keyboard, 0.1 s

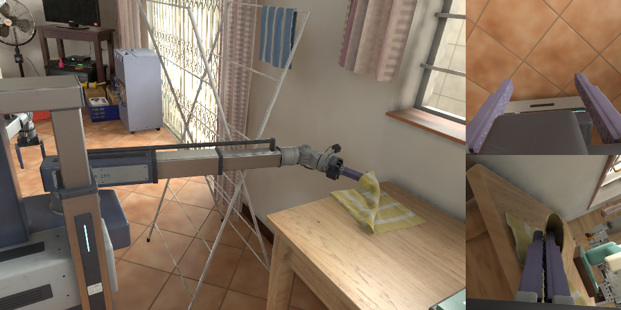R 481 549 993, 81 8 -58, -27 -84 -48, 2. L -871 766 1398, 0 100 0, 88 0 47, 80. Camera 1343, 2 43 90, 100 -5 0

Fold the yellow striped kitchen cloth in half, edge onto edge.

R> f1 x2
